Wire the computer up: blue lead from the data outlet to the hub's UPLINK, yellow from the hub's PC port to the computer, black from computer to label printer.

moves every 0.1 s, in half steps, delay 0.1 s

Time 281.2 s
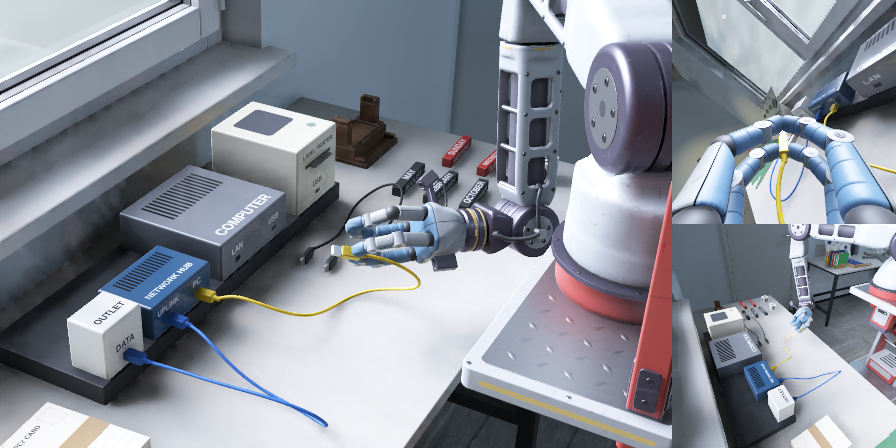C531 R511696563405491471475578558000t518494642i518504641m482510644r482489644e569609597

R482518518478516495500
R482516518480516493500
R483516520478516492500
R483518517478518492500
R483518520478518495500
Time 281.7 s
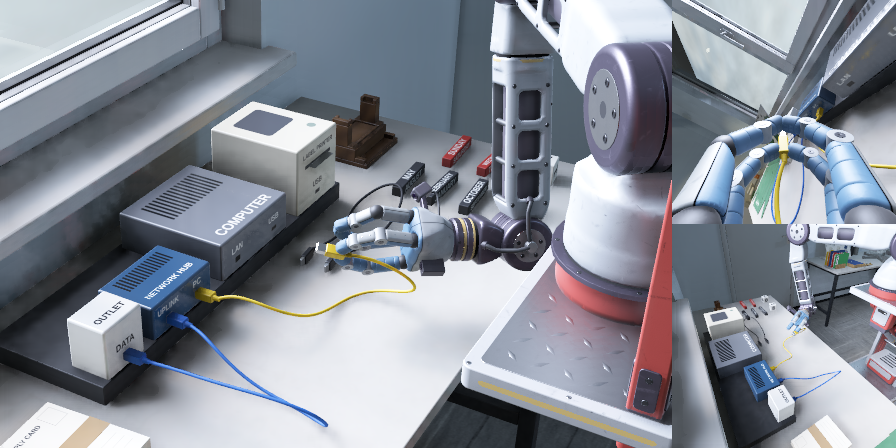C531 R507700568402493484486588546000t518494642i518504641m482510644r482489644e566612597

R483516520478518495500
R483516520480516493500
R482514518478516492500
R483516520478516492500
R483516520478518495500
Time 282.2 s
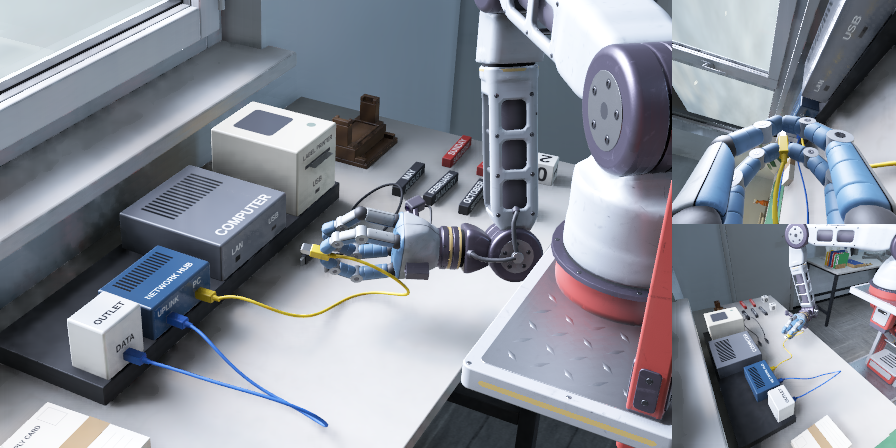C531 R502705574400498501498596528000t518494642i518504641m482510644r482489644e559615596

R483516520478516495500
R482516518478516492500
R482516518478516492500
R479520519480518493500
R476528519481516494500
